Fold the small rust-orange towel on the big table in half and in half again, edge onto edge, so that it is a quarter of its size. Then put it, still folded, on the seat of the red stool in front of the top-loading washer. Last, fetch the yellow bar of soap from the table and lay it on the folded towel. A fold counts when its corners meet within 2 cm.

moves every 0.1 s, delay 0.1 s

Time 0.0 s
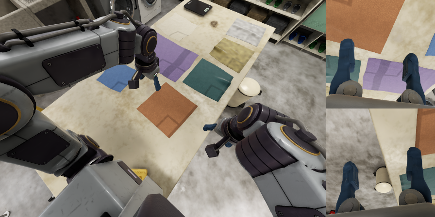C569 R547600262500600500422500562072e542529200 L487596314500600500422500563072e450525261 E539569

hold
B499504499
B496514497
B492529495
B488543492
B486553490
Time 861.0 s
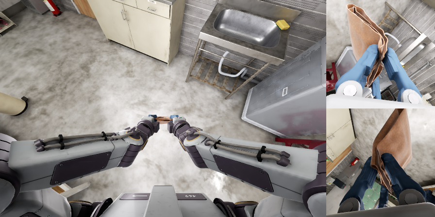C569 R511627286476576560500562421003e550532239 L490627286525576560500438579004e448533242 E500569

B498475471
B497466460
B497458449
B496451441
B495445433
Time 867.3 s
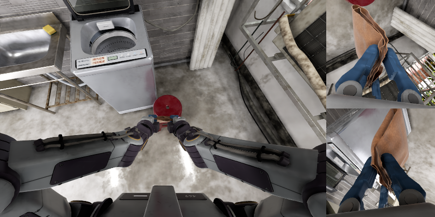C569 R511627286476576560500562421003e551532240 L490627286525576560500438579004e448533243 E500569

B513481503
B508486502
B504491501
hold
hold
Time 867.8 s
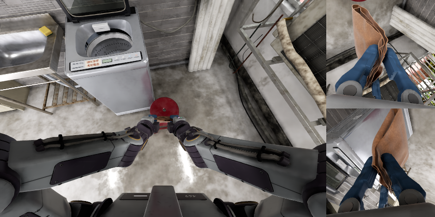C569 R511627286476576560500562421003e550532239 L490627286525576560500439579004e447533242 E500569

hold
hold
R501503500 L500503500
R500506500e500506500 L500506500e500506500
R500511500e500511500 L500511500e500511500
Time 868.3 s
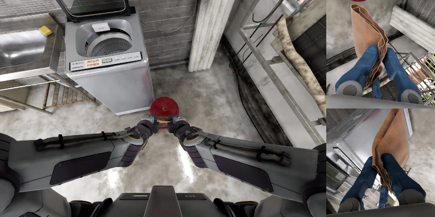C569 R511627286476576560500562421003e549532239 L490627286525576560500438579004e448534242 E500569

R500515500e501516498 L500516500e499516499
R500519500e501520499 L500519500e499520499
R500524500e500524500 L500524500e500524500
R500528500e499527502 L500528500e501527501
R500532500e497530504 L500532500e503530503
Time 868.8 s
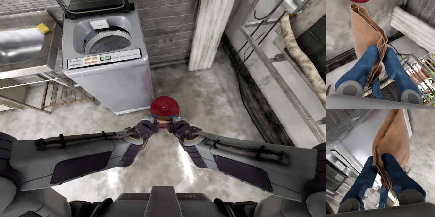C569 R511627286476576560500562421003e549532239 L490627286525576560500438579004e448534242 E500569

R500532500e498530503 L500532500e502529503
R500531500e498529502 L500530500e501529502
R500528500e500528500 L500528500e500528500
R500528500e500528500 L500528500e500528500
R500528500e500528500 L500528500e500528500
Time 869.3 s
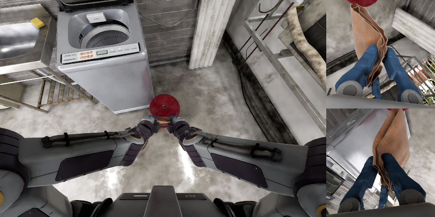C569 R511629286476576560500562421003e549534240 L490628286525576560500439579004e448535243 E500569

R500528500e500528500 L500529500e501528500
R500527500e500527499 L500527500e500527499
R500527500e500528500 L500528500e500528500
R500527500e501527499 L500526500e499527499
R500528500e500528500 L500528500e500528500
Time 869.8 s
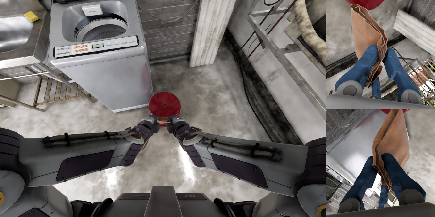C569 R511629286476576560500562421003e549534240 L490629286525576560500439579004e448535243 E500569

R500527500e500528500 L500527500e499527499
R500528500e500528501 L500529500e500528501
R500528500e500528500 L500528500e500528500
R500529500e499529501 L500529500e500529501
R500528500e500528500 L500528500e500528500
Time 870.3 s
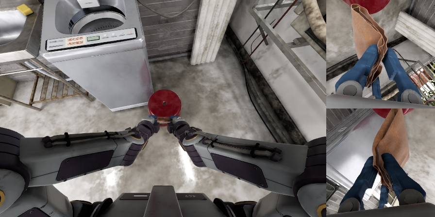C569 R511629286476576560500562421003e549534240 L490629286525576560500439579004e448535243 E500569

R500527500e500527499 L500527500e500527499
R500526500e501527499 L500526500e499527499
R500527500e500527500 L500527500e500527499
R500527500e500527500 L500527500e499527500
R500528500e499528501 L500528500e500527500
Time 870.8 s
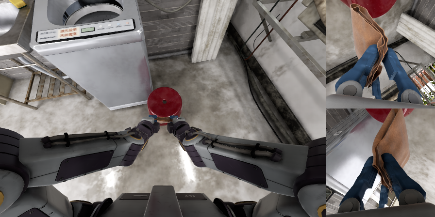C569 R511629286476576560500562421003e549534240 L490628286525576560500438579004e448535243 E500569

R500527500e500527500 L500527500e499527500
R500527500e500527500 L500527501e500527500
R500527500e500527500 L500527501e500527500
R500527500e500527500 L500527500e500527500
R500527500e500527500 L500527500e500527500
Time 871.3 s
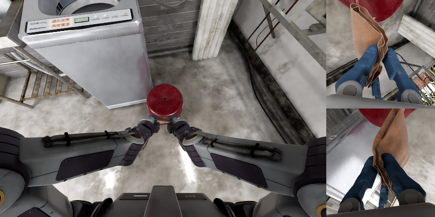C569 R511629286476576560500562421003e549534240 L490629286525576560500439579004e448535243 E500569

R500526500e501527499 L500526500e499526499
R500527500e501527499 L500527500e499527499
R500528500e500528499 L500528500e500528499
R500528500e500528500 L500528500e500528499
R500528500e500528500 L499528500e500528500
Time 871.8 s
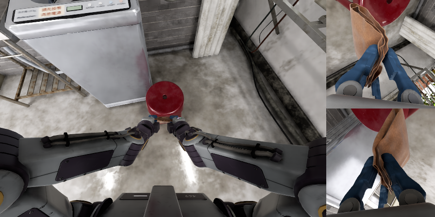C569 R511628286476576560500562421003e549534240 L491628286525576560500438579004e448535243 E500569

R500528500e500527500 L499528500e500527500
R500526500e501527499 L500526500e499527499
R500523500e503525497 L500523500e498525497
R501519500e504522495 L500519500e496522496
R501515500e503517496 L500515500e497517497
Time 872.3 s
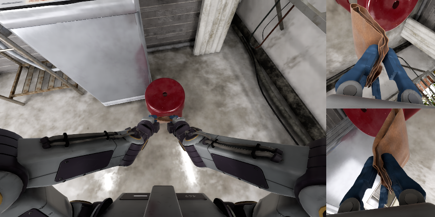C569 R511628286476576560500562421003e549533239 L490628286525576560500438579004e448535242 E500569

R500510500e501511498 L500510500e499511498
hold
hold
hold
hold
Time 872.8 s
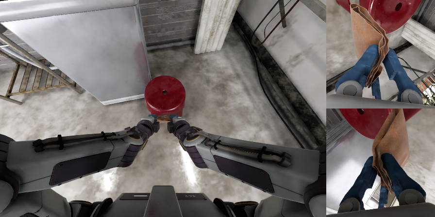C569 R511627286476576560500562421003e550532239 L490626286525576560500438579004e447533242 E500569

hold
hold
R501502513501500500500 L500502513501500500500
R502504528503500500500 L501504528503500500500
R503506545504500500500 L502506545504500500500
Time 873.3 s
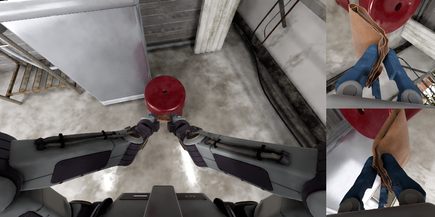C569 R511627291476576561500563422003e550533241 L491627291525576561500437578004e447534244 E500569

R504507557506500500500 L503507556506500500500
R505508562506500500500 L504508561506500500500
R505509564507500500500 L503509563507500500500
R505509564507500500500 L503509564507500500500
R504508565507500500500 L503509564507500500500
